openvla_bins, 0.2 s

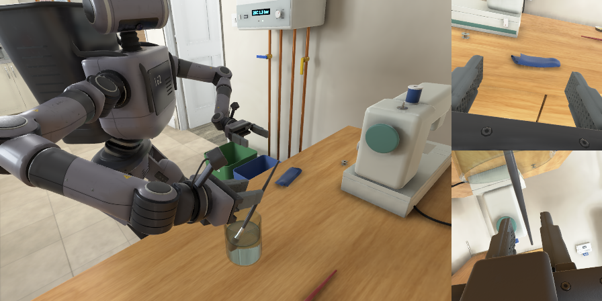R 47 83 521, 72 0 69, -63 -41 66, 32. L 109 -45 947, 64 37 -68, -77 35 -53, 94. Camera 1227, -7 -89 -46

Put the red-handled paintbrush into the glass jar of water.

115 121 111 126 128 129 86 128 128 128 128 128 128 255
